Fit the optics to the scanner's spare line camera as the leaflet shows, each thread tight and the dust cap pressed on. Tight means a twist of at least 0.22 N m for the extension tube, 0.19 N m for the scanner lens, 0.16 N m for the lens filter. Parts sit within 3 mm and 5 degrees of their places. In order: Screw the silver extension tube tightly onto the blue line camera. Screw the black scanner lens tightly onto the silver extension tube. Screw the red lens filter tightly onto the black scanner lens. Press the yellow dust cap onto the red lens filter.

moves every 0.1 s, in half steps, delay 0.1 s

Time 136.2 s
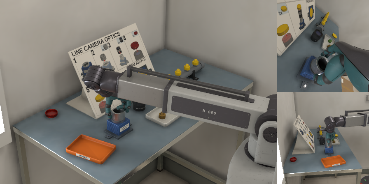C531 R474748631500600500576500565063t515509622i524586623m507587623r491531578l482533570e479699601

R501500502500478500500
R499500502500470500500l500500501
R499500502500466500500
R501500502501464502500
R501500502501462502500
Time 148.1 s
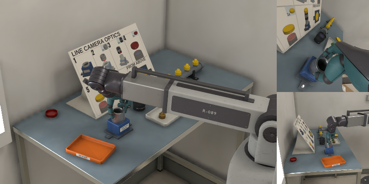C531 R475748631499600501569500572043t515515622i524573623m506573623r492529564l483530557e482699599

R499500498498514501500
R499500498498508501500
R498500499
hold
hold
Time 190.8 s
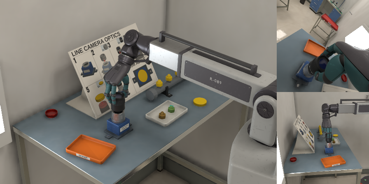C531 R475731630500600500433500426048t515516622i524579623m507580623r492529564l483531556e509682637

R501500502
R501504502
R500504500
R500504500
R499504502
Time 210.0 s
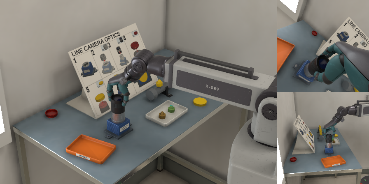C531 R474734630499600500427499569048t516516622i524578623m506579623r492529564l483531557e519684602

R502502501500536500500
R502502501500536500500
R502502499499534498500
R502502499499534498500
R502502501499536498500
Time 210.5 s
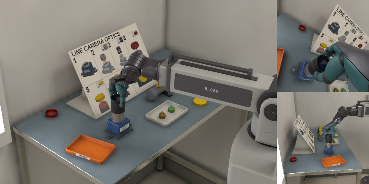C531 R474734630499600500454499589048t516516622i524578623m506579623r492529564l483531557e514684597

R502502501499536498500
R502502499499536498500
R502502501499536498500
R502502501499536498500
R502502499499536498500
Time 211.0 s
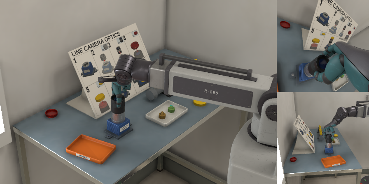C531 R474734631499600500487500599048t516515622i524578623m506578623r492529564l483531557e506684594

R502504499499536498500
R502504499498536501500
R504502499498536501500
R504502499499534498500
R502502499499534498500t498518497i498487499m500487497
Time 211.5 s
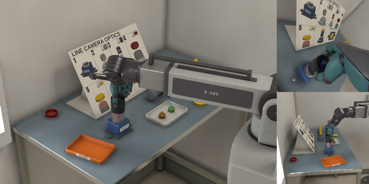C531 R474734631499600501521500598048t517515622i525578623m506578623r492529564l483531557e497684594

R502502499498536499500
R502502499498536499500
R502502499498536499500
R501502498499536498500
R501502498499536498500
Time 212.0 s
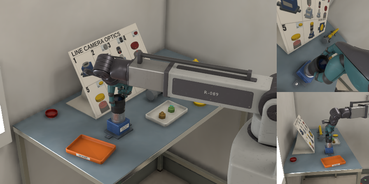C531 R474734631499600500550500587048t516515622i524577623m507578623r492529564l483531557e488684596

R501502498498536499500
R502502499498536499500
R502502499498536499500
R501502498498536499500
R501502498498534499500
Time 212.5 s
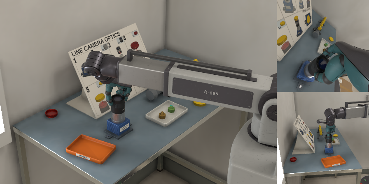C531 R475734631500600501578500562048t515514622i524576623m507577623r492529564l483531557e479684601

R501502498498528499500
R501502498498524501500
R501502498500520500500
R499502498499514498500
R499502498498508499500
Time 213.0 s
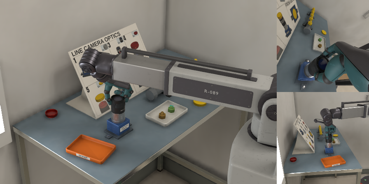C531 R475734631500600501591500542048t515514622i524576623m507577623r492529564l483531557e475684606

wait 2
Rt500510499i499495500m500495499r500500499
Rt500501500i500501500m500501500r500501500
Rt500499500r499500500
Rr500500499
Rt499499500i499500500m500501500r500500499
Rt499499500i500501500
Rt500495500i500505500m500505500r500500501l500500501
Rt500493499i500511499m500508499r499500503l499501504
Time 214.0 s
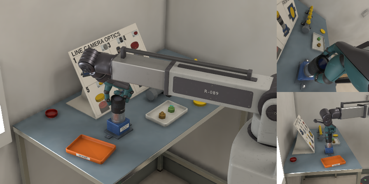C531 R475734630500600500592500540053t515512622i524579623m507580623r493529564l483531557e474684607

Rt500491500i499512499m499510500r499501510l500500508
Rt500495500i499507500l500501510
Rt500499500r500501505l500500506
Rt500502500m500501500r500501503l500501504
R501500502500496500500r500501503
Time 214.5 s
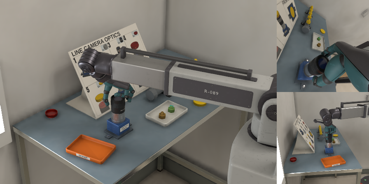C531 R475734630500600500592500540072t515504622i524591623m506590623r492530574l482532566e474684606

R500500500500490500500l500501502
R500500500500484500500l500501502
R501500502500480500500r500501501l500500503
R501500502500476500500
R499502502500470500500l500500501
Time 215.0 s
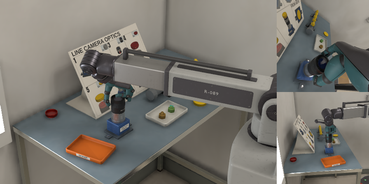C531 R475734630500600500586500552071t515505622i524590623m506591623r492531578l482532570e476684604

R499502502500464500500l500500501
R501500502500462500500
R501498502500464500500
R501500502501464502500
R501500502501464502500
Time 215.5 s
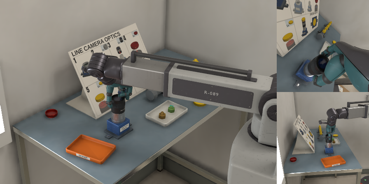C531 R475734630500600500563500578071t515505622i524590623m506591623r492532578l482532571e482684599

R501500502500464500500
R499500502500464500500
R501500502500464500500
R501500502500464500500
R499500502501464502500
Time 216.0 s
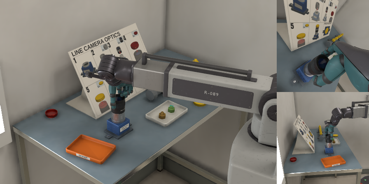C531 R475734630501600500532500595071t515505622i524590623m506591623r492532578l482532571e491684595

R499500502501464502500
R501500502500464500500
R501500502500464500500
R500502500501464502500
R498502501501464502500
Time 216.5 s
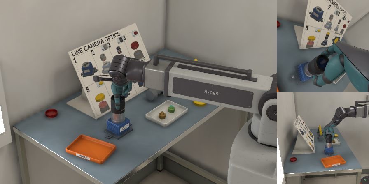C531 R474734630500600500497500600071t515505622i524590623m506591623r492532578l482532571e501684594

R501500502500464500500
R501500504500464500500
R499500502498464501500
R501500502498464501500
R501500502501464502500
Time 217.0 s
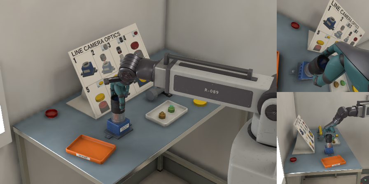C531 R474734630501600500463500593071t515505622i524590623m506591623r492532578l482532571e510684595

R499500502501464502500
R499500502498464501500
R499500502498464501500
R501500502500464500500
R501500502500464500500
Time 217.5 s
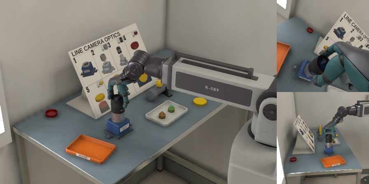C531 R474734630500600500433500574071t515505622i524590623m506591623r492532578l482532571e517684600

R501500502500464500500
R501500502499462502500
R501502502498462501500
R499502502500464500500
R499500502500464500500
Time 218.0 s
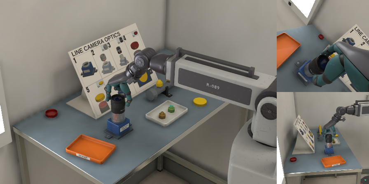C531 R474734630500600500411500545071t515505622i524590623m506591623r492532578l482532571e521684606

R501500502498464501500
R501500504498464501500
R499500502500464500500
R499500502500464500500
R498500501498464501500
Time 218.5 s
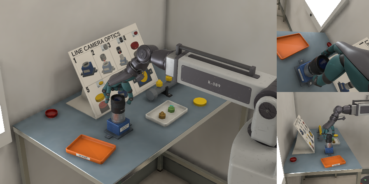C531 R474734630500600501401500512071t515505622i524590623m506591623r492532578l482532571e522684615

R498500501498464501500
R501502502500464500500
R501502502499464498500
R501500502499464498500
R499500502498462501500
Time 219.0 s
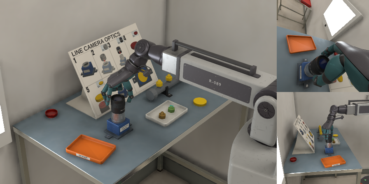C531 R474734630500600500403500477071t515505622i524590623m506591623r492532578l482532571e520684623

R499502502498464501500
R499502502499464498500
R500500500499464498500
R498500501500464500500
R499500502498468501500
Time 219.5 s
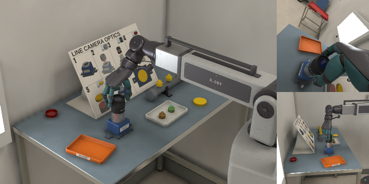C531 R474734630500600500417500444071t515505622i524590623m506591623r492532578l482532571e514684631

R499500502498474499500
R501500502499478498500
R501500502500482500500
R501500502500488500500
hold
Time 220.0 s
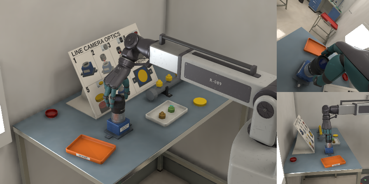C531 R474734630500600500432500427071t515505622i524590623m506591623r492532578l482532571e509684636

hold
Rt500501500i500499500m500499500
Rt500505500i500496501m500496500
Ri500495501m500495500
Ri500494500
Rt500502500i500498500m500495500
Ri500499500m500495500
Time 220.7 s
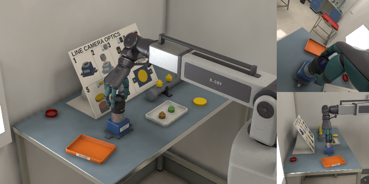C531 R474734630500600500433500426061t515509622i523585623m506586623r492532578l482532571e509684637

Rt500502500i500497500m500495500
Rt500503500i500497500m500494500
Rt500504500m500494500
Ri500498500m500497500
Rt500503500i500498500m500500499
